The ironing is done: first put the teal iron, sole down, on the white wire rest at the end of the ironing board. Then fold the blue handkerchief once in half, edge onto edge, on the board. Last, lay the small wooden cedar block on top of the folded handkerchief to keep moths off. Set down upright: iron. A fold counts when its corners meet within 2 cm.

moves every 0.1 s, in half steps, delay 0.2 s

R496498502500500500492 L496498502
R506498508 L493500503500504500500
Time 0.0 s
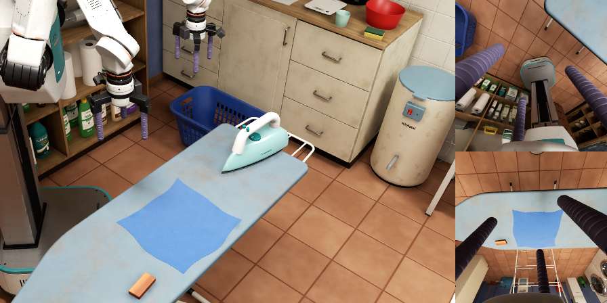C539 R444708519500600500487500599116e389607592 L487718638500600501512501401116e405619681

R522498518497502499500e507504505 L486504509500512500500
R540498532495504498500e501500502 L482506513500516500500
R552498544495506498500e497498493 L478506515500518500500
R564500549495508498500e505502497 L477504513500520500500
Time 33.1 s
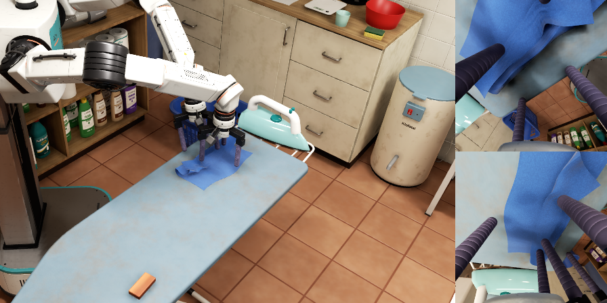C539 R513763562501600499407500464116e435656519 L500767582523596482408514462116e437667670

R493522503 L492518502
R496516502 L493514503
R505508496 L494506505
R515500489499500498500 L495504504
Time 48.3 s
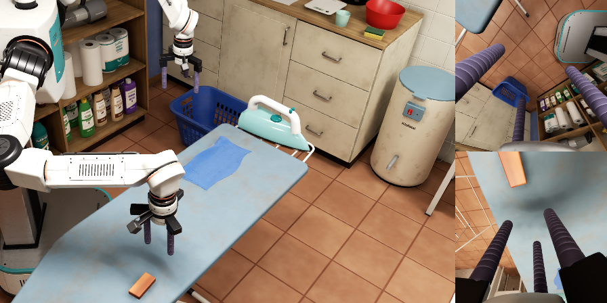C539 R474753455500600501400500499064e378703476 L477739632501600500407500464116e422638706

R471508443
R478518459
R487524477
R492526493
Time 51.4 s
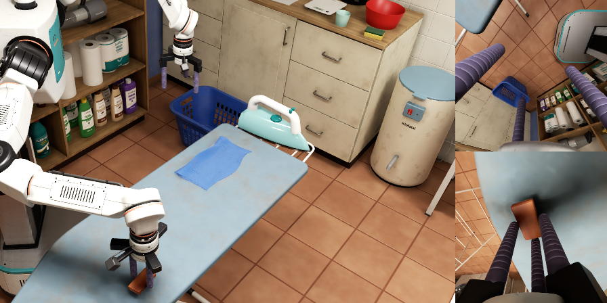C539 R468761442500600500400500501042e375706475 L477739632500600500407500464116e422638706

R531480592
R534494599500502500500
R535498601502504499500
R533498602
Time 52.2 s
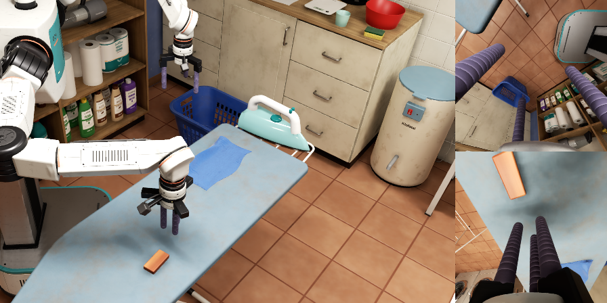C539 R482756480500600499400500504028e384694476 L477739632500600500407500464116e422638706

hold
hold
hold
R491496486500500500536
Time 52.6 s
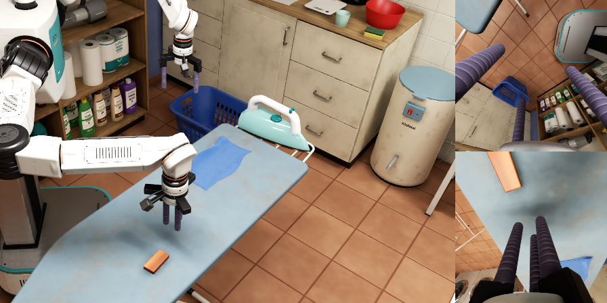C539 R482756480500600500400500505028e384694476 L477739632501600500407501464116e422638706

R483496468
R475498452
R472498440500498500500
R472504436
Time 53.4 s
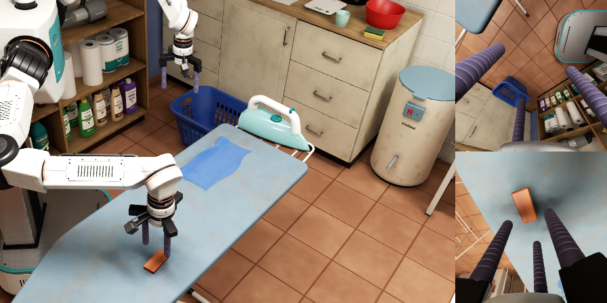C539 R475760461500600501400500504064e377702475 L477739632501600500407500464116e422638706

R496534500
R498524501499500498500
R496516502
R496506502
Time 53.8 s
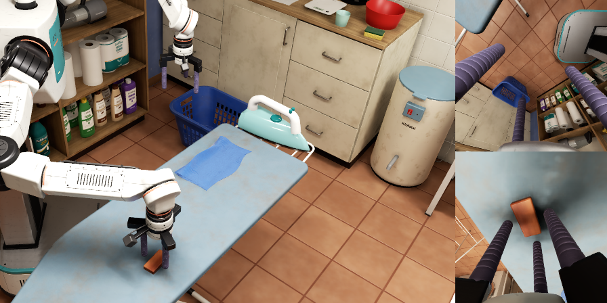C539 R474768461500600500400500504064e377703475 L477739632500600500407500464116e422638706

R496500502
hold
hold
R497498504500500500464
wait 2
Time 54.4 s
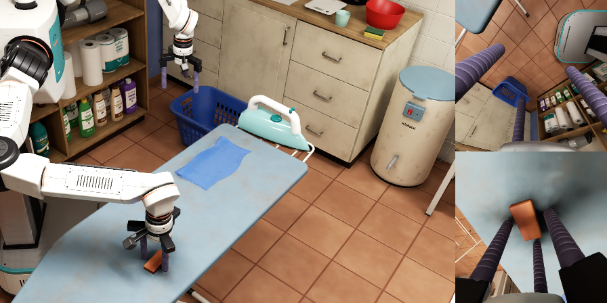C539 R474770461500600500400500504064e376703475 L477739632500600500407500464116e422638706

hold
hold
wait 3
R498482501
R499466503
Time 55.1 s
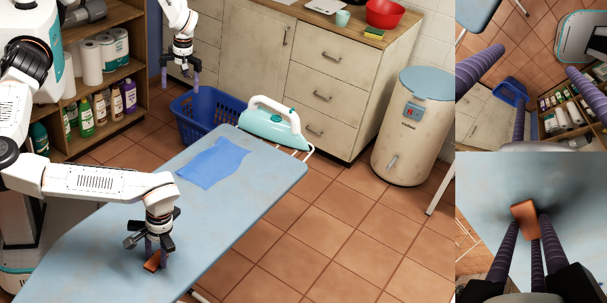C539 R474770461500600500400500504041e376703475 L477739632500600500407500464116e422638706

R501452517
R508448536
R521462563
R530480585
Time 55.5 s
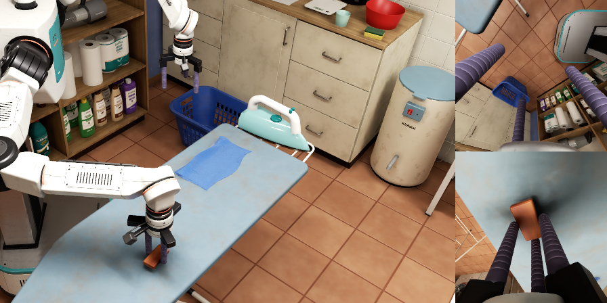C539 R475762463500600500400500504041e377702475 L477739632500600500407500464116e422638706

R533492597500502500500
R534496599
R534496599502502499500
R534498599502504499500
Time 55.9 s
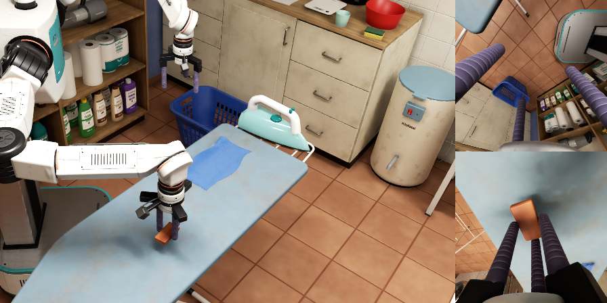C539 R482759481500600499400500504041e385692476 L477739632500600500407500464116e422638706

R534496599502504499500
R535496601502504499500
R535496601501504497500
R535496601501504497500
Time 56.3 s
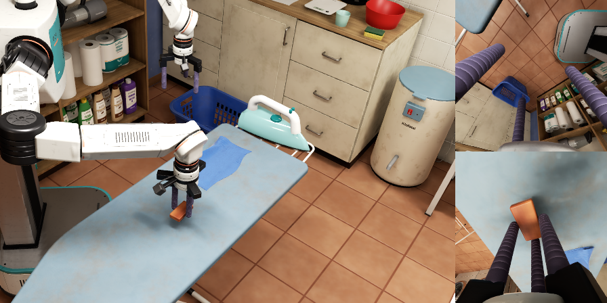C539 R491759503499600499400499507041e398679481 L477739632501600500407500464116e422638706

R535496601
R537496600502504499500
R537496600
R537496600501502497500e567478557
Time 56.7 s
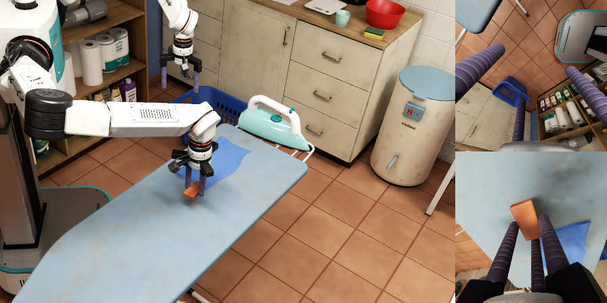C539 R499759525499600499400500510041e413669491 L477739632501600500407501464116e422638706

R536496598501504497500
R533496597
R532496591502502499500
R529500584e551496560
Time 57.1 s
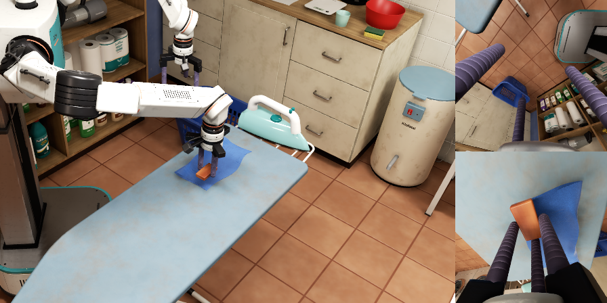C539 R507759546500600499401500513041e427663504 L477739632501600500407500464116e422638706

R524512568e544508550
R519522553e538514542
R510530531
R501534511
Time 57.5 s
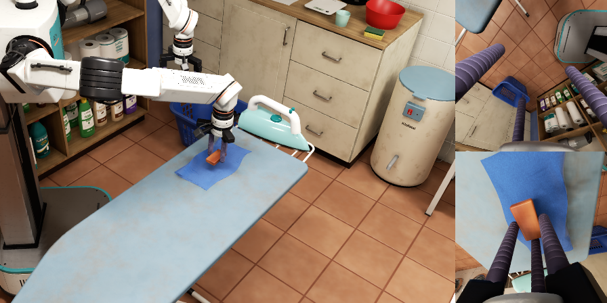C539 R514761563499600500401499513041e436663516 L477739632501600500407500464116e422638706

R496528502
R497516499
R496508502
hold
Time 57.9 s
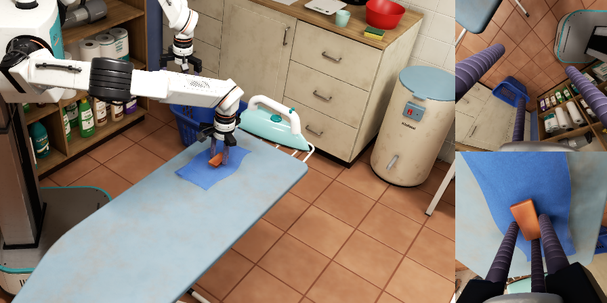C539 R515768566500600500401500513041e438666517 L477739632500600500407500464116e422638705

hold
R498496501
R498496501500500500519
hold
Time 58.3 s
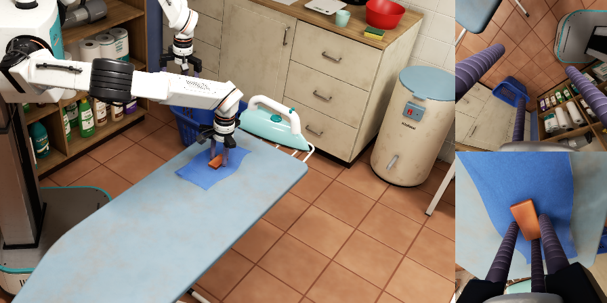C539 R515769566500600500401500513041e438666517 L477739632500600500407500464116e422638706

hold
hold
hold
hold
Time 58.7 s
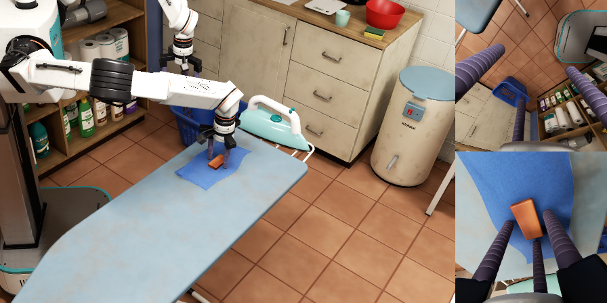C539 R515769566500600500401500513061e438666517 L477739632500600500407500464116e422638706

R498496501
R498486501
R496472502
R496456500
R494444496e488484494
R482436480e476484478
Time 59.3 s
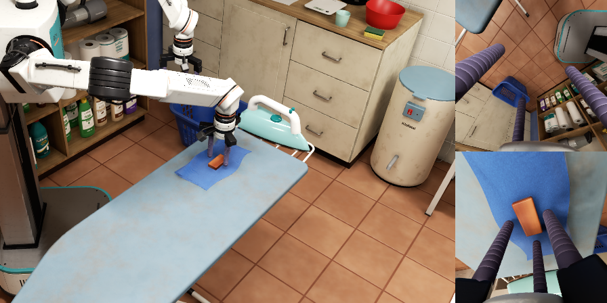C539 R515763566500600500401500513061e437663517 L477739632500600500407500464116e422638706

R468436462e462482463
R454448442e451488448
R447462430e443496441
R444470429e441504442
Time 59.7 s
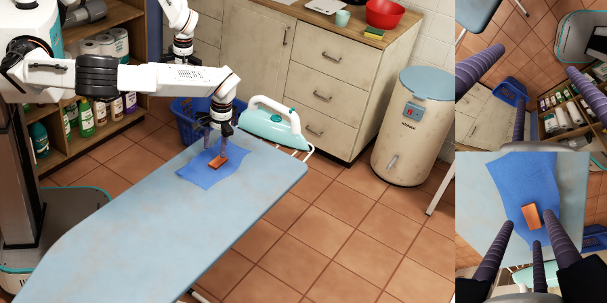C539 R509751557500600500401500513061e428659507 L477739632500600500407500464116e422638706

R447474435e444512447
R452476441
R459478447
R465480455
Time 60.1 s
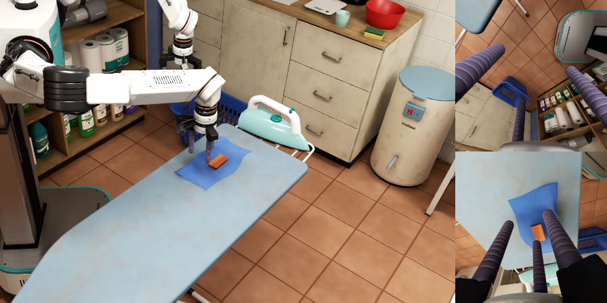C539 R498745543501600501401500513061e413662494 L477739632500600500407500464116e422638706

R468484462
R475488470
R481490478
R489492490
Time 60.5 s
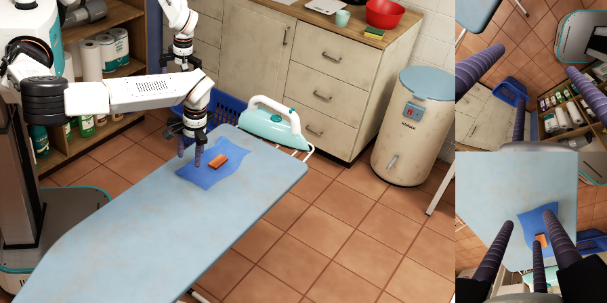C539 R491742534500600501401500513061e404665488 L477739632500600500407500464116e422638706

R495496498
hold
hold
hold
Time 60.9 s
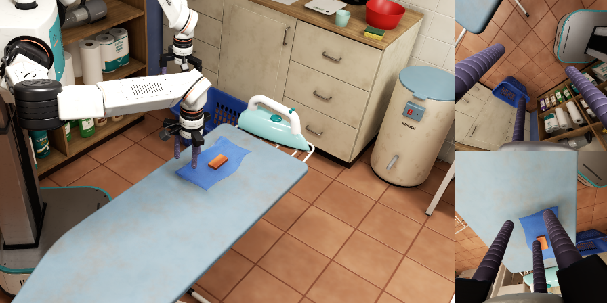C539 R490741532500600500401500513061e403666487 L477739632500600500407500464116e422638706

hold
hold
hold
hold
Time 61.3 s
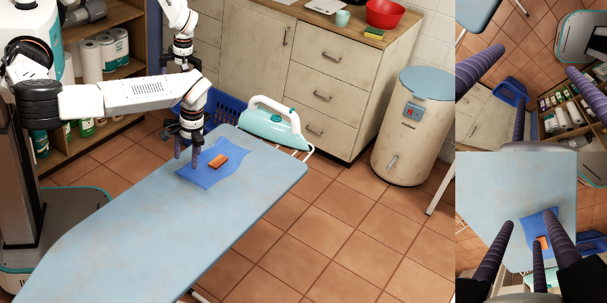C539 R490741532500600500401500513061e403666487 L477739632500600500407500464116e422638706

hold
hold
hold
hold
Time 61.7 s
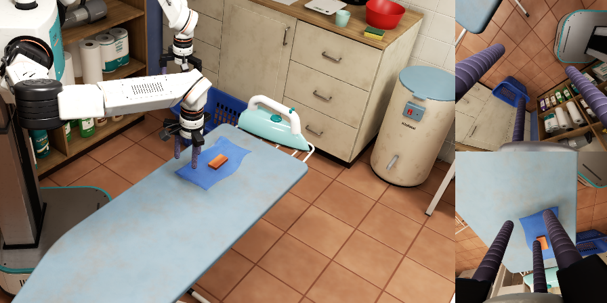C539 R490741532500600500401500513061e403666487 L477739632500600500407500464116e422638706

done
